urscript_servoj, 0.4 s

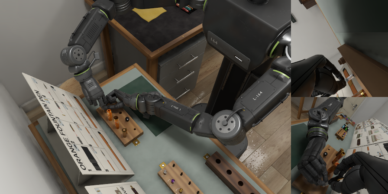R joints 86 43 -98 70 126 -66 -69, 569 -198 104, -6 -1 -100, 7 100 -1, 15, tips 13 25 105, 20 52 105, 6 54 105, -8 34 55, -18 33 49. L joints 63 5 -101 78 -34 -27 24, 556 -196 54, 94 -25 -24, 26 97 1, 0, tips 14 -35 103, 14 -44 104, 6 -37 58, -8 -34 51, -18 -34 46. Torso joints 735. Base. Camera 791 344 917, -37 -45 -81, -78 63 0
servoj([1.5069, 0.7436, -1.7069, 1.2154, 2.2078, -1.1513, -1.2033]) # right
rq_move(208) # right
set_thumb([0.013, 0.025, 0.105]) # right
set_index([0.020, 0.052, 0.105]) # right
set_middle([0.006, 0.054, 0.105]) # right
set_ring([-0.008, 0.034, 0.055]) # right
set_little([-0.018, 0.033, 0.049]) # right
servoj([1.0934, 0.0820, -1.7579, 1.3604, -0.5948, -0.4687, 0.4174]) # left
rq_move(255) # left
set_thumb([0.014, -0.035, 0.103]) # left
set_index([0.014, -0.044, 0.104]) # left
set_middle([0.006, -0.037, 0.058]) # left
set_ring([-0.008, -0.034, 0.051]) # left
set_little([-0.018, -0.034, 0.046]) # left
set_torso([0.735])
set_base([0.000, 0.000, 0.0000])

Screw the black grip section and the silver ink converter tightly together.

servoj([1.5098, 0.7550, -1.7134, 1.2361, 2.1965, -1.1209, -1.1562]) # right
rq_move(229) # right
set_thumb([0.013, 0.029, 0.105]) # right
set_index([0.019, 0.047, 0.105]) # right
set_middle([0.005, 0.050, 0.105]) # right
set_little([-0.018, 0.033, 0.050]) # right
servoj([1.0931, 0.0805, -1.7561, 1.3534, -0.5969, -0.4641, 0.4196]) # left
set_thumb([0.014, -0.038, 0.102]) # left
set_index([0.015, -0.041, 0.103]) # left
set_middle([0.006, -0.037, 0.057]) # left
set_little([-0.018, -0.034, 0.047]) # left
set_base([0.000, 0.000, 0.0001])
